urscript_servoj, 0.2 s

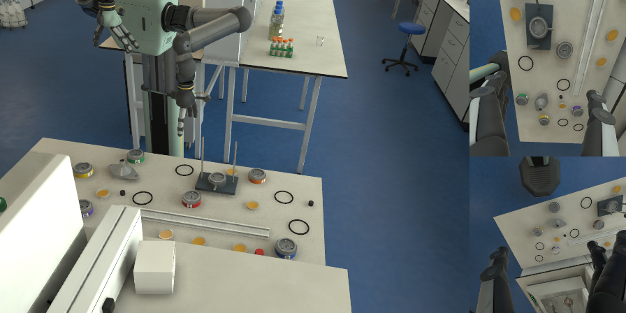R joints 135 2 -94 94 -84 44 93, 401 65 553, 0 0 -100, 0 100 0, 126, tips 0 -76 145, 23 103 129, 0 74 147, -23 103 129. L joints 129 64 -133 103 -79 14 -45, 480 427 336, 0 -1 -100, 98 18 0, 126, tips 0 76 145, 23 -74 147, 0 -74 147, -23 -74 147. Torso joints 881. Base. Camera 1725 1024 1162, -78 -24 -58, -34 94 7
servoj([2.3522, 0.0314, -1.6375, 1.6394, -1.4674, 0.7749, 1.6230]) # right
rq_move(0) # right
set_thumb([0.000, -0.076, 0.145]) # right
set_index([0.023, 0.103, 0.129]) # right
set_middle([0.000, 0.074, 0.147]) # right
set_ring([-0.023, 0.103, 0.129]) # right
servoj([2.2489, 1.1155, -2.3266, 1.8061, -1.3740, 0.2478, -0.7852]) # left
rq_move(0) # left
set_thumb([0.000, 0.076, 0.145]) # left
set_index([0.023, -0.074, 0.147]) # left
set_middle([0.000, -0.074, 0.147]) # left
set_ring([-0.023, -0.074, 0.147]) # left
set_torso([0.881])
set_base([0.000, 0.000, 0.0000])

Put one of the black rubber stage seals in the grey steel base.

servoj([2.3506, 0.0211, -1.6476, 1.6222, -1.4672, 0.7774, 1.6109]) # right
set_thumb([0.000, -0.075, 0.145]) # right
set_index([0.023, 0.102, 0.129]) # right
set_ring([-0.023, 0.102, 0.129]) # right
servoj([2.2407, 1.1077, -2.3280, 1.7900, -1.3686, 0.2535, -0.7928]) # left
set_base([0.022, 0.023, 0.0170])
